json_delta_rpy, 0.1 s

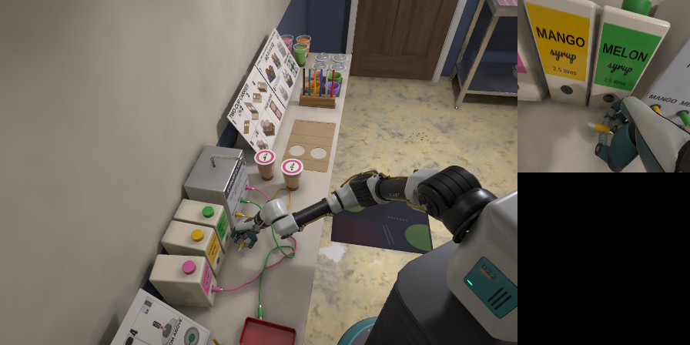R 417 -564 17, 32 25 -91, 62 -79 0, 2, tips 17 34 106, 19 58 107, 6 44 65, -10 40 58, -21 40 53. Base. Camera 512 68 1099, -20 -65 -74, -91 40 -10

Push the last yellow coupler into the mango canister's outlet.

{"arm": {"position": {"x": -2.6, "y": 2.0, "z": 6.4}, "grip": 0.00, "middle": {"middle_x": 0.0, "middle_y": 0.5, "middle_z": -1.6}, "ring": {"ring_x": 0.1, "ring_y": 0.8, "ring_z": -1.0}, "little": {"little_x": -0.3, "little_y": 0.9, "little_z": -1.0}}}
